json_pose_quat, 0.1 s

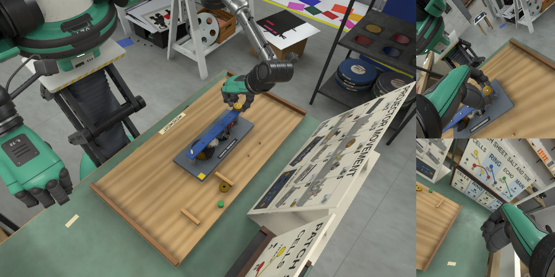R 531 -279 263, 0 0 -100, 100 0 0, 0, tips 21 44 80, 17 48 124, 6 44 75, -10 40 66, -22 38 59. L 512 223 98, 0 1 -100, 100 -2 0, 23, tips 16 -27 124, 24 -64 125, 5 -66 125, -10 -43 56, -22 -41 51. Base. Camera 875 -282 724, -43 44 -79, 71 70 1
{"right": {"position": [0.531, -0.279, 0.263], "rotation": [0.001, -0.706, -0.708, -0.001], "gripper": 0.000, "thumb": [0.021, 0.044, 0.080], "index": [0.017, 0.048, 0.124], "middle": [0.006, 0.044, 0.075], "ring": [-0.010, 0.040, 0.066], "little": [-0.022, 0.038, 0.059]}, "left": {"position": [0.512, 0.223, 0.098], "rotation": [0.002, -0.715, -0.699, -0.002], "gripper": 0.023, "thumb": [0.016, -0.027, 0.124], "index": [0.024, -0.064, 0.125], "middle": [0.005, -0.066, 0.125], "ring": [-0.010, -0.043, 0.056], "little": [-0.022, -0.041, 0.051]}, "base": [0.000, 0.000, 0.000]}

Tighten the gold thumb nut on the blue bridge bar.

{"right": {"position": [0.531, -0.280, 0.263], "index": [0.017, 0.047, 0.125], "little": [-0.022, 0.038, 0.060]}, "left": {"position": [0.511, 0.222, 0.097], "rotation": [-0.001, -0.605, -0.796, 0.000], "gripper": 0.026, "thumb": [0.016, -0.025, 0.124], "index": [0.023, -0.068, 0.125], "middle": [0.005, -0.070, 0.125], "ring": [-0.010, -0.044, 0.055], "little": [-0.021, -0.041, 0.051]}}
